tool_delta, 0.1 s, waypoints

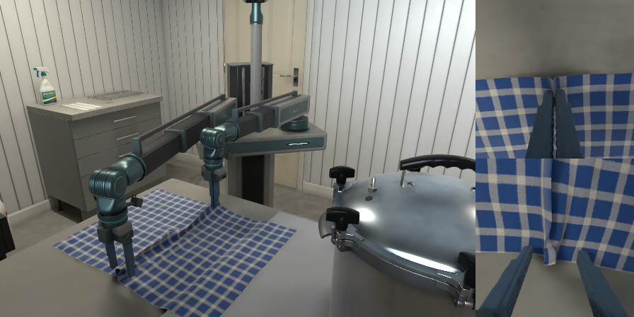R -303 565 713, 0 100 1, 85 0 -53, 56. L -86 564 1064, 0 100 0, 85 0 -53, 2. Camera 597, 0 35 94, 100 1 0

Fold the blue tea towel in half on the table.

R503502500500500510490 L501500498499485500499
